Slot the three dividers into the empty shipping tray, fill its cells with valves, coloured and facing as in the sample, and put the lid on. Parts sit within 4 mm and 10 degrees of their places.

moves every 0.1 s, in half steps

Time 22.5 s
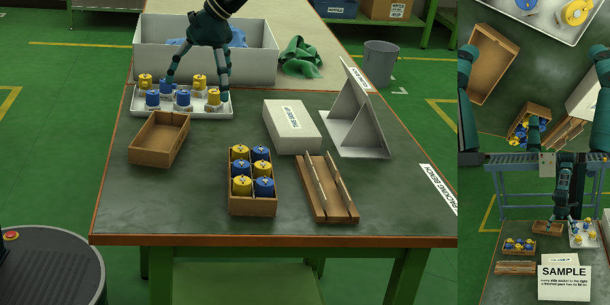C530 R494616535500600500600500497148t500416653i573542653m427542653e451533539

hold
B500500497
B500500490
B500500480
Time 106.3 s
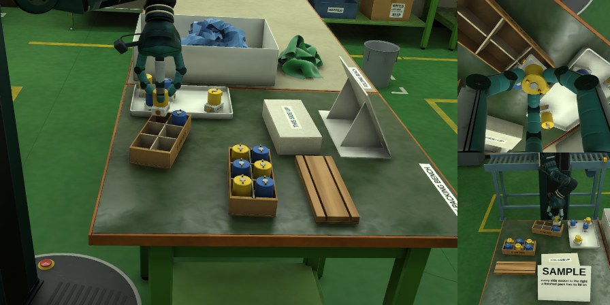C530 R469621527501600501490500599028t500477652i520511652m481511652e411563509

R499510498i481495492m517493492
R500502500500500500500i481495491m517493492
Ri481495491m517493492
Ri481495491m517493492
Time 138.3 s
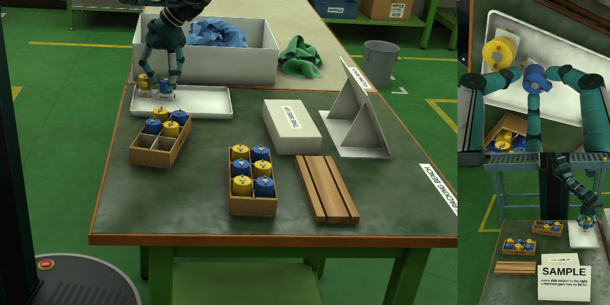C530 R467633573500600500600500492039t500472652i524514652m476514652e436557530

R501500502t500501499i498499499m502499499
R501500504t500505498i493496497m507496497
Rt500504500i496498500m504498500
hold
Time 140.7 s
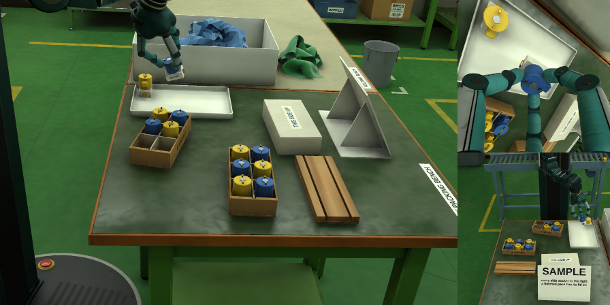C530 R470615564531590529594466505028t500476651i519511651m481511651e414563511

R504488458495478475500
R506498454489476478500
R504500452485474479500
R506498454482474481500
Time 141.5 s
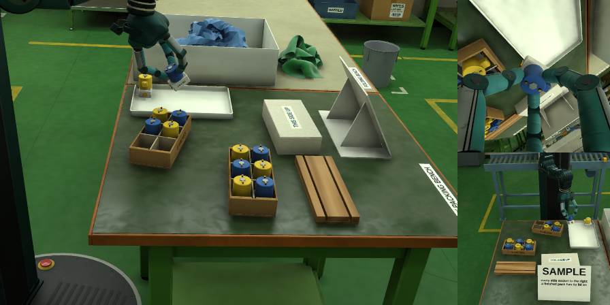C530 R473614545545586526571448548028t500476651i519511651m481511651e403562505

R501496457475474489500
R502498459475474492500
R501500457472474495500
R503498456472474497500
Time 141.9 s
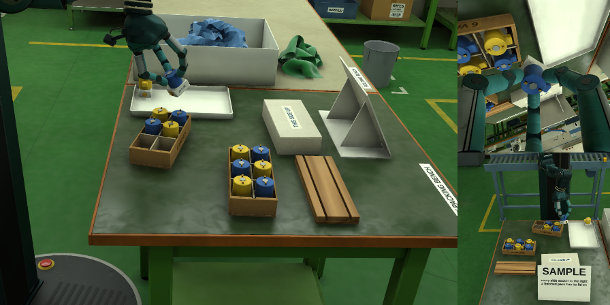C530 R473613535546587519556455570028t500476651i519511651m481511651e401562503

R504498458474474500500
R504498458474474503500
R504498458474474506500
R504498458475476510500
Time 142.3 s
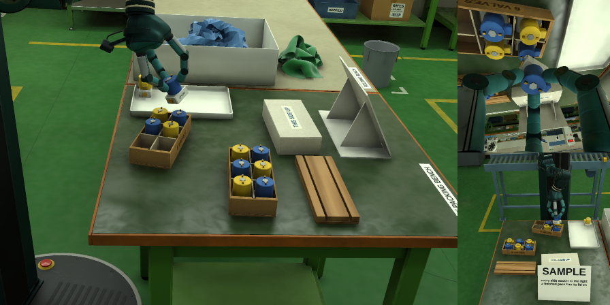C530 R474613526540591511541472587028t500476651i519511651m481511651e400562504

R504498458477476516500
R504498458480476519500t500510496i488492494
R505498456482476522500
R507500455486476524500
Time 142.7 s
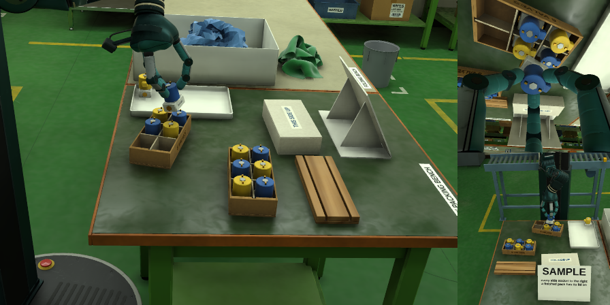C530 R475613516526597503526490596028t500476651i519511651m481511651e404563507

R503500453489478525500
R502498452492480525500
R499498449495484522500
R501502448497490518500
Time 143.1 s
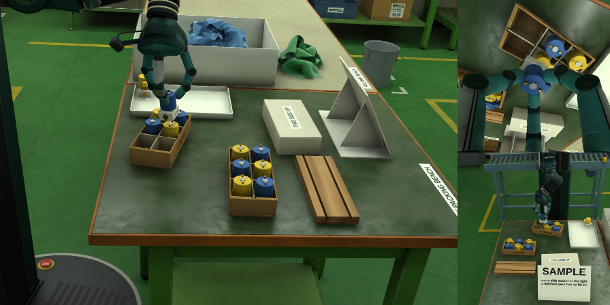C530 R475613505507600500512499599028t500477651i519511651m481511651e409563510

R500514453497496513500
R501526460501498507500
R500532474500500503500
R498532488498500501500
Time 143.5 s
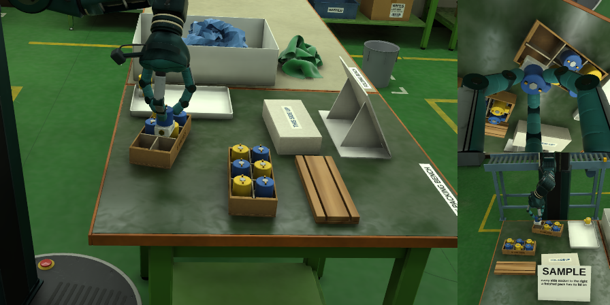C530 R475618497500600501510499599028t500477651i519511651m481511651e411563510

R497526497
R499518498
R500510500
hold
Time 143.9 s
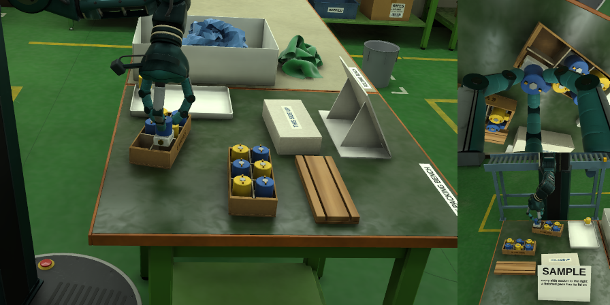C530 R475622496500600500510500599028t500477651i519511651m481511651e411563510

Ri488492494
Ri489492494
Ri489492494m511493494
R498498501i489492495m511493495
R497500503i489492495m511493495
Ri489492494m511493495
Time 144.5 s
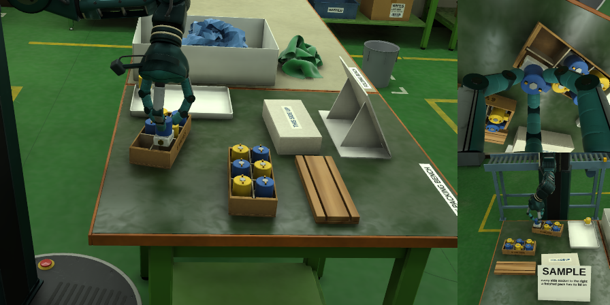C530 R474622497500600500510500599029t500477651i519511651m481511651e410563510

R498504501i488492494m511493495
R500506500i488492494m511493495
R500506500i488492494m511493494
R500506500i488492494m511493494
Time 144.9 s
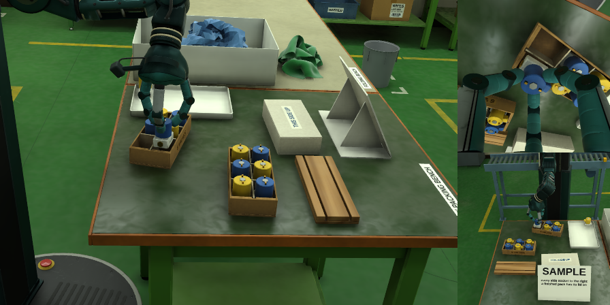C530 R474624497500600500510500599029t500477651i519511651m481511651e410563510

R501506502t500510495i488492494m511493494
R501508502i488492494m511493495
R500508500i488492494m511493495
R500508500t500510496i488492494m511493495
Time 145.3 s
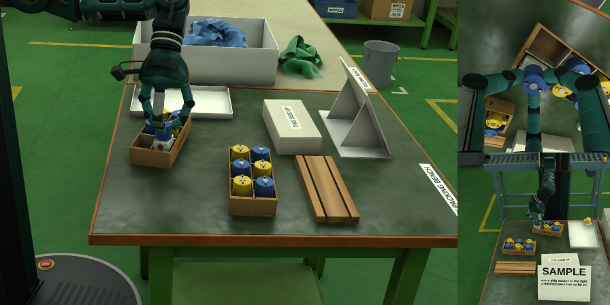C530 R474625497500600500510500599028t500477650i519511651m481511651e411563510

R500508500i488492494m511493495
R498510501i488492494m511493495
R497510500i488492494m511493495
R499510498i488492494m511493495
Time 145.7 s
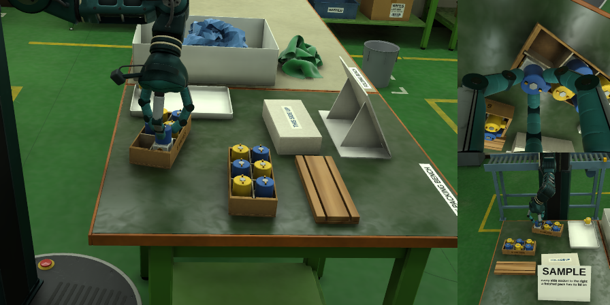C530 R474628497500600500510500599028t500477651i519511651m481511651e411563510

R500510500i488492494m511493495
R500510500i488492494m511493495
R498510501i488492494m511493495
R500510500i488492494m511493495
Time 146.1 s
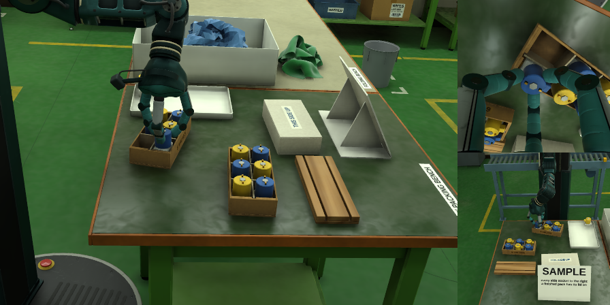C530 R474630497500600500510500599028t500477651i519511651m481511651e411563510

R500508500i488492494m511493495
R500506500i488492494m511493495
R500504500i488492494m511493495
R500502500i488492494m511493495
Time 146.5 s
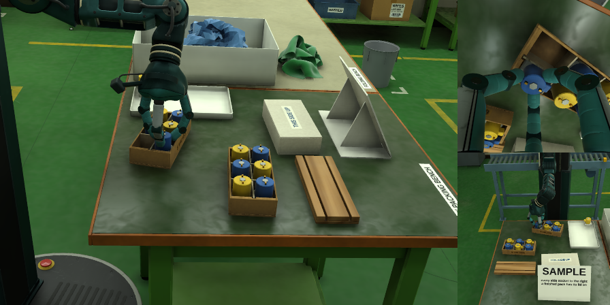C530 R474632497500600500510500599028t500477651i519511651m481511651e411563510

Ri488492494m511493495
Ri488492494m511493495
Ri488492494m511493495
R500500500t500509496i490493495m510493495
Rt500504498i495497498m505497498
R500500500t500499500i501500500m499500500
hold
Rt500499500i501501500m499501500
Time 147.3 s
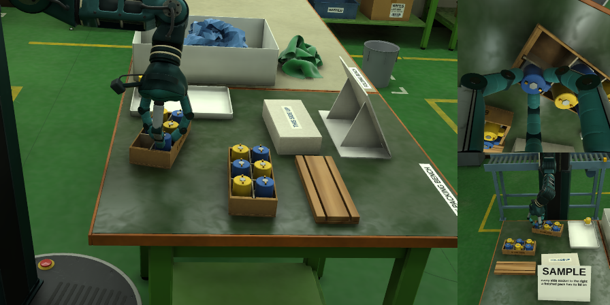C530 R474632497500600500510500599032t500475651i521512652m479512652e411563510

Rt500498500i501501500m498501500
Rt500498500i502501500
hold
Ri503502500m497502500
Rt500498501
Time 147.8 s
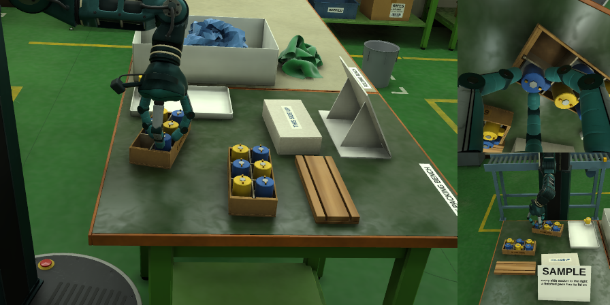C530 R474632497500600500510500599037t500473651i523513652m477513652e411563510

Ri503502500m497502500
Rt500498501i502501501m498501501
hold
Rt500499501
R500494500
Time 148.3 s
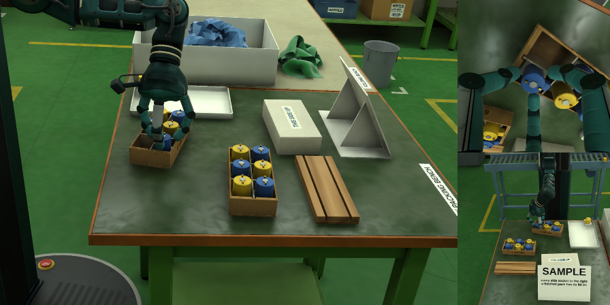C530 R474632497500600500510500599043t500470652i526515653m474515653e411563510

R500488500
R500478500
R500470500500500497500
R498462507499504496500
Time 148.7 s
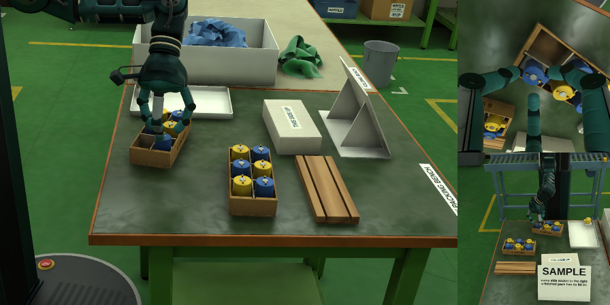C530 R474627497501600500510500599043t500470653i526515653m474515653e410563510

R497458515501508494500
R496464527501514492500
R491474536501522489500
R488486541503528485500
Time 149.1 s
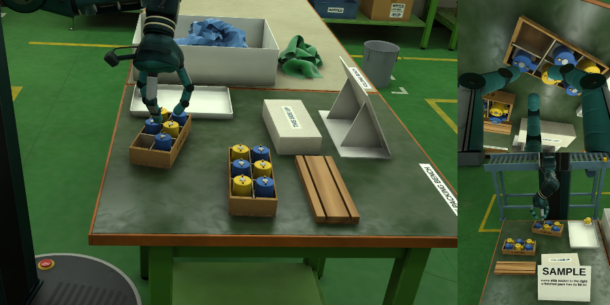C530 R473619503509600499523499597043t500470653i526515653m474515653e407563510

R487496544505530481500
R488500541508528478500
R487502537511528478500
R488502536513528479500
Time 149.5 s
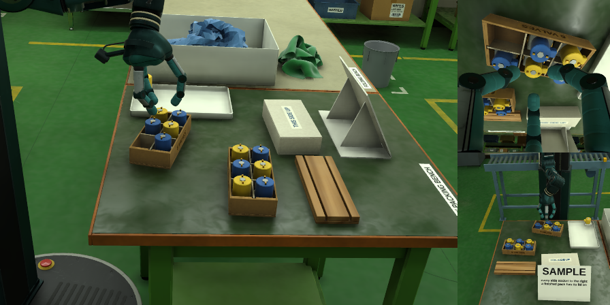C530 R470619512525597501543488589043t500470653i526515653m474515653e402562507

R490500535515528480500
R490500535517528483500
R491500536521530485500
R491502536522530489500
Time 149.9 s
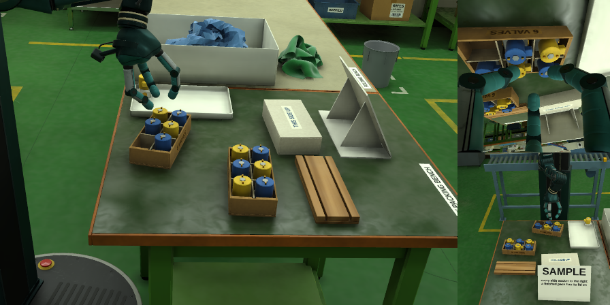C530 R468619520538592507559470575043t500470653i526515653m474515653e397561504

R491502536523528494500
R490500535524528498500
R488500533524530501500
R488500533524530504500
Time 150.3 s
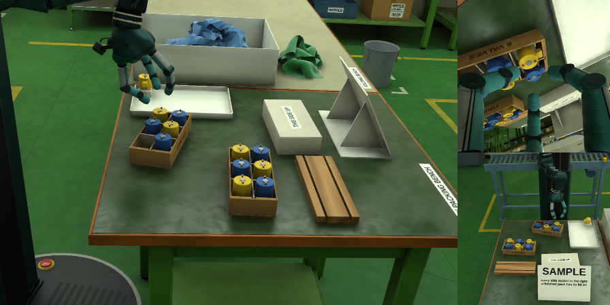C530 R466620528542590513573458554043t500470653i526515653m474515653e395561502

R488500536524530506500
R491500536522530508500
R493500535522528508500
R493502532522528511500
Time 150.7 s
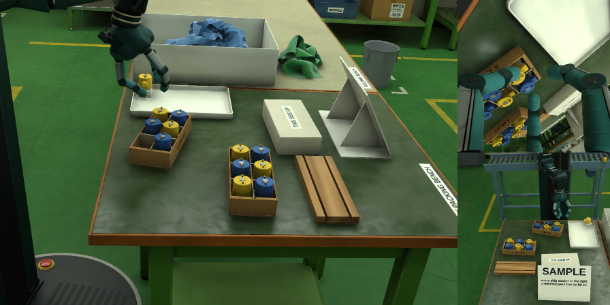C530 R464620536540590519585456529043t500470653i526515653m474515653e396561503

R493502532522530511500
R491502533520530512500
R491500533518530516500
R493500532515530518500
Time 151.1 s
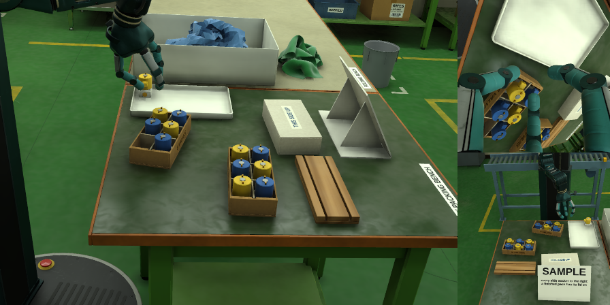C530 R462620543536591522593463503043t500470653i526515653m474515653e397561504

R493500532513530518500
R491502533509528521500
R493502532506528523500
R494502531502530524500
